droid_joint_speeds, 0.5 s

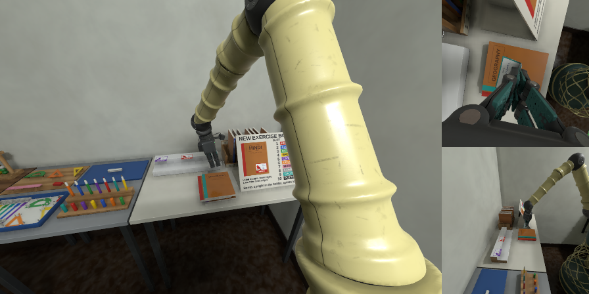R joints 148 7 -1 103 -25 -52 127, 721 -337 162, -8 -23 -97, -91 41 -2, 0. Torso joints 490. Base. Head -29 28. Camera 130 -44 607, 77 -43 -47, -48 -88 0

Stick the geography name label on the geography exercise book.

[0.16, 0.05, -0.28, 0.66, -0.24, 1.26, 0.00, 1.00, 0.000, 0.000, 0.000, 0.002, 0.00, 0.00]
